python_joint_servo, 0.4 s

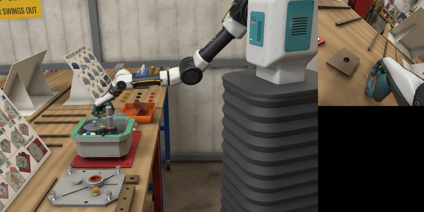R joints 29 27 55 19 -50 7, 557 -506 876, 0 -1 -100, 94 -34 0, 10, tips 18 29 107, 18 64 108, 6 44 65, -10 41 59, -21 40 53. Torso joints 462. Base. Camera 680 1000 1442, -24 -91 -32, -96 27 -4
arm.servo_j([0.514, 0.466, 0.952, 0.325, -0.873, 0.115])
arm.gripper.move(0.010)
arm.move_thumb(0.018, 0.029, 0.107)
arm.move_index(0.018, 0.064, 0.108)
arm.move_middle(0.006, 0.044, 0.065)
arm.move_ring(-0.010, 0.041, 0.059)
arm.move_little(-0.021, 0.040, 0.053)
torso.move(0.462)
base.move(0.000, 0.000, 0.000)

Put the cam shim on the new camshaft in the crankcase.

arm.servo_j([0.506, 0.477, 0.996, 0.329, -0.913, 0.126])
arm.gripper.move(0.000)
arm.move_thumb(0.017, 0.032, 0.105)
arm.move_index(0.019, 0.060, 0.106)
arm.move_ring(-0.010, 0.041, 0.058)
